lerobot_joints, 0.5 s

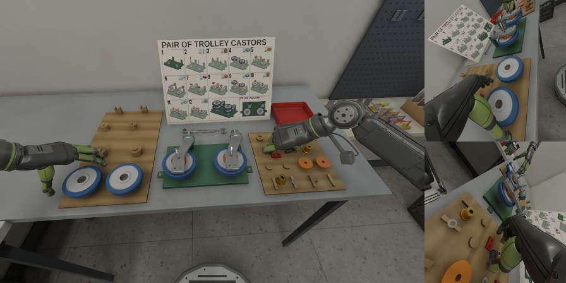R joints 51 57 -50 102 96 -67 -67, 471 -214 20, 29 2 -96, -7 100 0, 24, tips 16 20 107, 17 74 108, 6 43 74, -10 41 66, -21 39 60. L joints 119 101 -120 120 102 -57 -31, 355 364 60, 1 0 -100, -69 72 -1, 96, tips 15 19 119, 21 -113 120, 4 -114 121, -12 -114 117, -28 -111 97. Torso joints 381. Base. Head 0 48. Camera 100 1 490, 67 0 -74, 0 -100 0
{"right_j1.pos": 50.6, "right_j2.pos": 57.2, "right_j3.pos": -50.3, "right_j4.pos": 102.0, "right_j5.pos": 96.2, "right_j6.pos": -67.2, "right_j7.pos": -67.1, "right_grip.pos": 25, "right_thumb_x.pos": 16.2, "right_thumb_y.pos": 19.7, "right_thumb_z.pos": 106.6, "right_index_x.pos": 16.7, "right_index_y.pos": 74.0, "right_index_z.pos": 107.9, "right_middle_x.pos": 6.3, "right_middle_y.pos": 43.2, "right_middle_z.pos": 74.0, "right_ring_x.pos": -9.5, "right_ring_y.pos": 40.6, "right_ring_z.pos": 65.9, "right_little_x.pos": -21.2, "right_little_y.pos": 38.9, "right_little_z.pos": 59.6, "left_j1.pos": 118.6, "left_j2.pos": 100.6, "left_j3.pos": -120.0, "left_j4.pos": 120.0, "left_j5.pos": 102.3, "left_j6.pos": -57.2, "left_j7.pos": -30.7, "left_grip.pos": 100, "left_thumb_x.pos": 14.9, "left_thumb_y.pos": 19.2, "left_thumb_z.pos": 119.2, "left_index_x.pos": 20.9, "left_index_y.pos": -113.2, "left_index_z.pos": 120.0, "left_middle_x.pos": 4.3, "left_middle_y.pos": -113.8, "left_middle_z.pos": 121.3, "left_ring_x.pos": -12.5, "left_ring_y.pos": -114.4, "left_ring_z.pos": 117.3, "left_little_x.pos": -28.1, "left_little_y.pos": -111.4, "left_little_z.pos": 97.3, "t1.pos": 380.8, "forward.pos": 0.0, "left.pos": 0.0, "turn_left.pos": 0.0, "pan.pos": 0.1, "tilt.pos": 48.1}

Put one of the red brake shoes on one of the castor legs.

{"right_j1.pos": 48.3, "right_j2.pos": 59.6, "right_j3.pos": -49.1, "right_j4.pos": 105.8, "right_j5.pos": 94.3, "right_j6.pos": -62.3, "right_j7.pos": -68.1, "right_grip.pos": 25, "right_thumb_x.pos": 16.1, "right_thumb_y.pos": 19.3, "right_thumb_z.pos": 106.6, "right_index_x.pos": 16.4, "right_index_y.pos": 74.2, "right_index_z.pos": 107.7, "right_middle_x.pos": 6.3, "right_middle_y.pos": 43.6, "right_middle_z.pos": 73.5, "right_ring_x.pos": -9.5, "right_ring_y.pos": 40.6, "right_ring_z.pos": 65.4, "right_little_x.pos": -20.9, "right_little_y.pos": 39.0, "right_little_z.pos": 59.1, "left_j1.pos": 118.6, "left_j2.pos": 100.6, "left_j3.pos": -119.9, "left_j4.pos": 120.0, "left_j5.pos": 102.3, "left_j6.pos": -57.3, "left_j7.pos": -30.6, "left_grip.pos": 100, "left_thumb_x.pos": 15.0, "left_thumb_y.pos": 19.5, "left_thumb_z.pos": 119.1, "left_index_x.pos": 20.9, "left_index_y.pos": -113.2, "left_index_z.pos": 120.1, "left_middle_x.pos": 4.3, "left_middle_y.pos": -114.0, "left_middle_z.pos": 121.3, "left_ring_x.pos": -12.5, "left_ring_y.pos": -114.4, "left_ring_z.pos": 117.4, "left_little_x.pos": -28.5, "left_little_y.pos": -111.1, "left_little_z.pos": 97.7, "t1.pos": 380.8, "forward.pos": 0.0, "left.pos": -0.1, "turn_left.pos": 0.0, "pan.pos": 0.2, "tilt.pos": 48.0}
